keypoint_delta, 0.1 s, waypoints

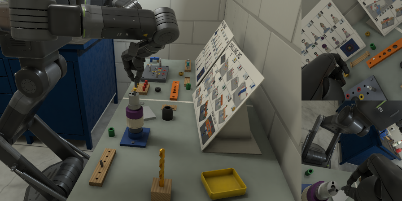R -53 309 750, 3 98 21, -78 -11 62, 0, tips 15 39 125, 16 56 125, 6 45 65, -10 42 58, -22 42 52. L 12 363 1262, 0 100 -1, -99 0 14, 33, tips 15 -14 108, 16 -80 109, 6 -44 74, -10 -41 66, -22 -40 60. Base. Camera 1334, 0 46 89, 100 1 0

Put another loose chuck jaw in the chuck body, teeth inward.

R500503500500500501500500501t501508497i501494497m500499500r500500500l501499501 L500500500504500499495499500t500500500i500500500m500500500r500500499l501500499 B500500500
